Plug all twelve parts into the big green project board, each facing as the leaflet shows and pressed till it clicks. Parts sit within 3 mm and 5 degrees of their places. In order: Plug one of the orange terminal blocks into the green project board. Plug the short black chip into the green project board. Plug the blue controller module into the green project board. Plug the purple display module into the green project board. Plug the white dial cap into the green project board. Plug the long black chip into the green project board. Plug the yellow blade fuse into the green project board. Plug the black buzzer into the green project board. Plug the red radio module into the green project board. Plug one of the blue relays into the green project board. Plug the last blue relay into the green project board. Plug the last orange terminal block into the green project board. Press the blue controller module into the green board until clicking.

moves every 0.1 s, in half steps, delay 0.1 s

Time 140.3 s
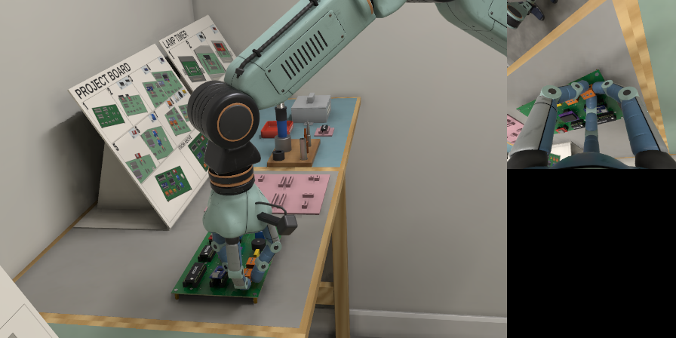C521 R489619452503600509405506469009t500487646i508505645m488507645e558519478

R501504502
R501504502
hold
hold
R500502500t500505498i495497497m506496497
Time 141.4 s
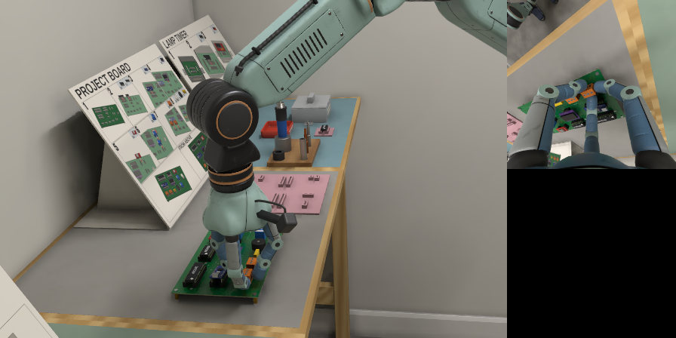C521 R489618452504599509405506469021t500481646i514508645m483510646e559518478

R501472502498500501500i504502501
R504470505488500503500m500500501
R508470508483500507500
R506480507487500506500
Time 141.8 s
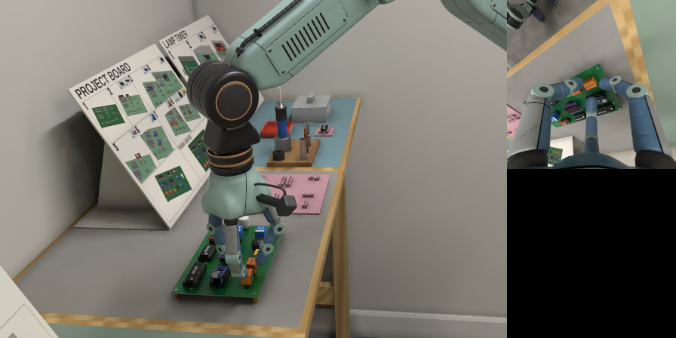C521 R489612452503600506405504469030t500477646i519511646m480512646e561514480

hold
hold
hold
hold
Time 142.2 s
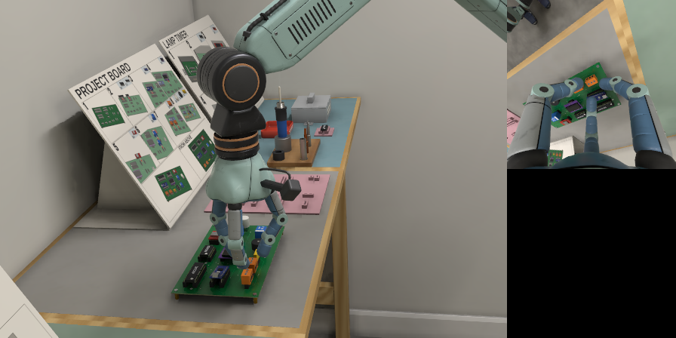C521 R490610453500600500405500469030t500477646i519511646m480512647e563511482

R511476509t500487501i512506501m490506500
R521452517t500475501i522512501m479512500
R524440520t500467500i530517500m470517500
R524442520t500463499i533520499m466519499
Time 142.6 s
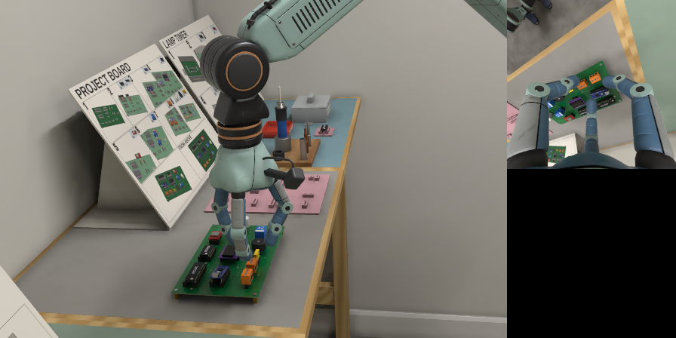C521 R492605455500600500405500469050t500466647i528516647m472516647e566507484

R522442521t500468499i529517499m471517499
R520446519i520512499m480511499
R512464513
R506484507t500497500
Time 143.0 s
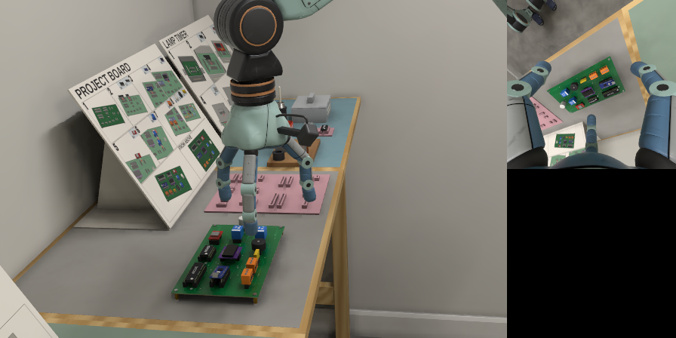C521 R497591459500600500405500469136t500424647i565538647m434538647e574499488

hold
hold
hold
hold
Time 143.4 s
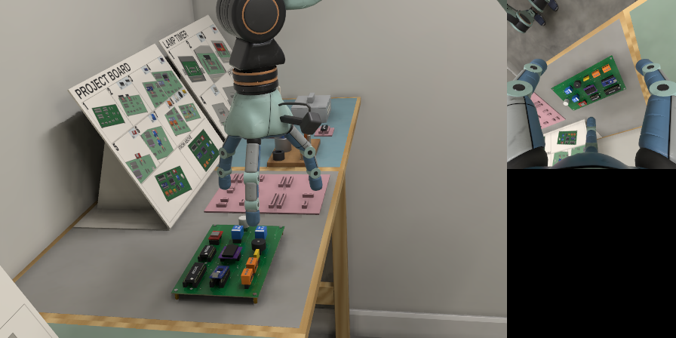C521 R498590460500600500405500469142t500421647i568540647m432539647e575499488

hold
Rt500499500i501500500
Rt500498500i502501500m499501500
Rt500497500i503501500m498502500
Rt500497500i502501500m497502500
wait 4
R470516488t500506500i495497500m505497500
R441534473500502500500
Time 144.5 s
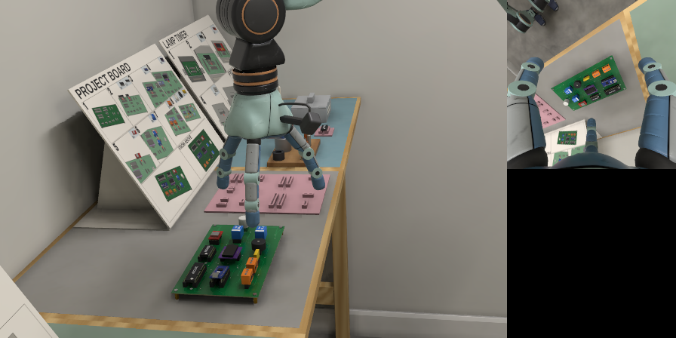C521 R497591460500600500405500469142t500418647i570540646m429541647e575499488

R433544469i496498500
R442544472t500503500i496498500m504498500
R454546476t500503500i496498500m504498500
R461548478t500503500i496498500m504498500
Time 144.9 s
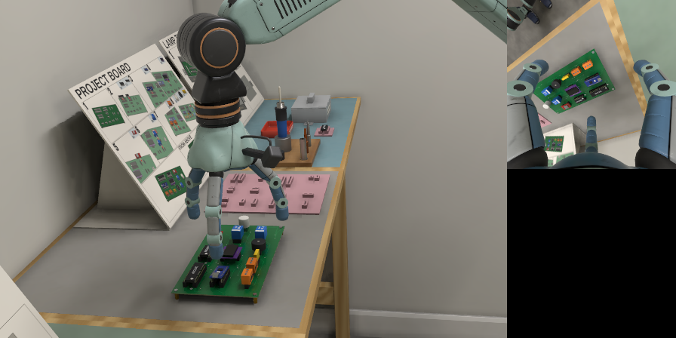C521 R483601453501600500405501469131t500425647i563536647m436537647e561514482

R466550482t500503500i496498500m504498500
R473550485t500503500i496498500m504498500
R482550488t500503500i496498500m503498500
R492550492t500503500i496498500m503498500
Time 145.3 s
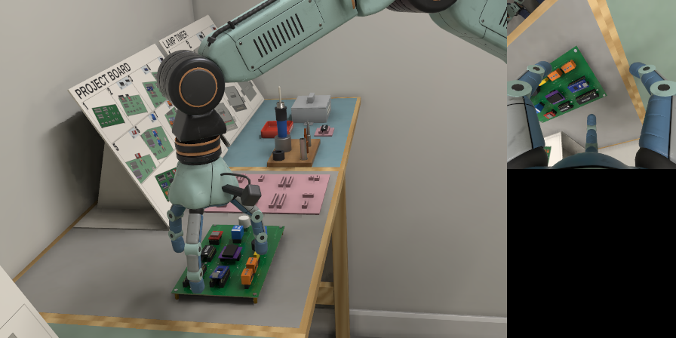C521 R477611450501600500405501469123t500429647i559534647m440535647e555522479

R497544497t500503500i496498500m504498500
R500536500t500503500i496497500m504498500
R501526502t500504500i496497500m504498500
R501516504t500499500i496497500m504497500
